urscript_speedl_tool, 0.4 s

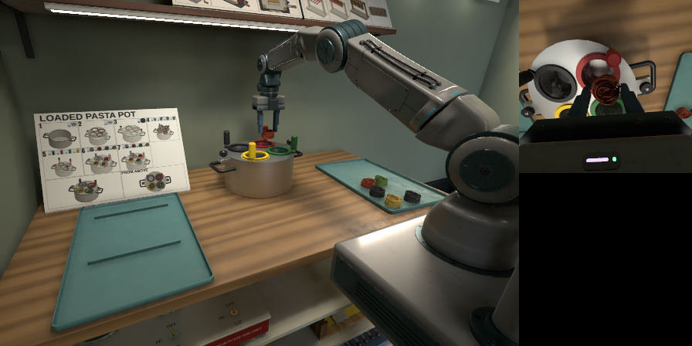R 37 233 999, 0 100 0, 90 0 43, 50. Base. Camera 1308, 1 38 93, 100 -2 0

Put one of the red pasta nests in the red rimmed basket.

speedl(in_tool([0.021, -0.022, 0.042, 0.00, 0.00, 0.00]), a=5)
rq_move(162)
set_base([0.000, 0.000, 0.000])
